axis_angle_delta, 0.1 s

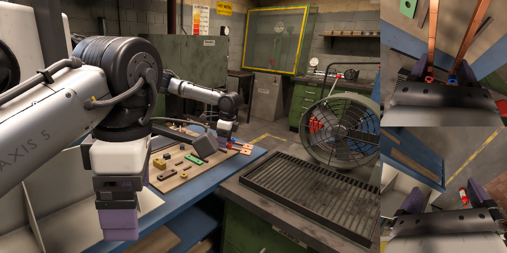R 346 -357 299, 0 0 -100, 0 -100 0, 94. L 606 260 99, -4 4 -100, 46 89 2, 62. Base. Camera 411 -615 510, 5 93 -37, 100 -5 3

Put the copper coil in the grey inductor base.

right position: 0.0 0.0 0.0
left position: -1.0 0.7 1.9; rotation: -0.20 -0.20 0.96 2.5; gripper: 5.2
base: 0.0 0.0 0.0
